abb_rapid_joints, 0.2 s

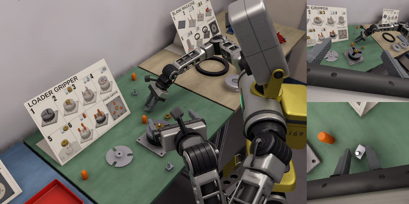R joints 63 69 -81 109 -113 46 15, 488 -263 36, 48 27 -83, 51 -86 1, 32. L joints 43 56 17 121 -60 86 -5, 342 223 423, 37 -88 -30, -92 -40 5, 110. Torso joints 424. Base. Camera 306 822 990, 11 -76 -64, -99 -13 -1
T_ROB_R: MoveAbsJ [63.3,68.5,-80.8,109.4,-113.4,45.9,15.3], vmax, fine, tool0;
T_ROB_R: g_MoveTo 31.8;
T_ROB_L: MoveAbsJ [42.5,55.8,16.7,120.6,-60.2,85.8,-5.3], vmax, fine, tool0;
T_ROB_L: g_MoveTo 110.0;
Set_torso [423.7];
Set_base [0.0,0.0,0.0];

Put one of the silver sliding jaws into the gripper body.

T_ROB_R: MoveAbsJ [63.0,68.4,-80.9,109.3,-113.8,45.5,15.5], vmax, fine, tool0;
